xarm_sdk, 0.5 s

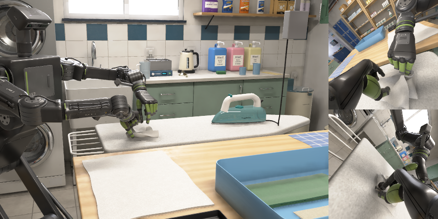R 526 86 25, 13 36 -93, -51 83 25, 0, tips 14 37 125, 17 50 125, 7 45 63, -10 43 56, -22 42 51. L 546 161 68, 11 -19 -98, -88 44 -18, 19, tips 15 -23 124, 15 -71 125, 7 -43 74, -10 -40 66, -21 -39 60. Camera 1248 -1046 462, -44 87 -24, 89 45 1
right.set_servo_cartesian([526.2, 86.2, 24.7, 165.2, 16.7, -152.8])
right.set_gripper_position(0)
right.move_thumb(14.3, 37.3, 125.0)
right.move_index(17.2, 50.4, 125.4)
right.move_middle(6.7, 44.9, 62.6)
right.move_ring(-10.0, 43.1, 55.9)
right.move_little(-21.6, 41.8, 51.0)
left.set_servo_cartesian([545.7, 161.2, 67.6, -169.3, -6.6, -117.7])
left.set_gripper_position(170)
left.move_thumb(14.8, -22.8, 124.1)
left.move_index(15.3, -70.8, 125.4)
left.move_middle(6.6, -43.2, 74.5)
left.move_ring(-9.7, -40.1, 65.9)
left.move_little(-21.4, -39.3, 59.7)

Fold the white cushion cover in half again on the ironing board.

right.set_servo_cartesian([526.2, 86.0, 24.6, 165.2, 16.8, -152.8])
right.move_thumb(17.2, 60.2, 116.0)
right.move_index(20.6, 29.4, 115.6)
right.move_middle(6.7, 44.7, 63.2)
right.move_ring(-10.1, 42.8, 55.8)
right.move_little(-21.2, 41.4, 51.2)
left.set_servo_cartesian([595.7, 149.5, 60.9, -171.0, -8.0, -137.5])
left.move_thumb(14.9, -22.7, 124.0)
left.move_index(15.0, -71.2, 125.3)
left.move_middle(6.5, -43.2, 74.5)
left.move_ring(-9.7, -40.1, 65.4)
left.move_little(-21.3, -38.7, 58.9)
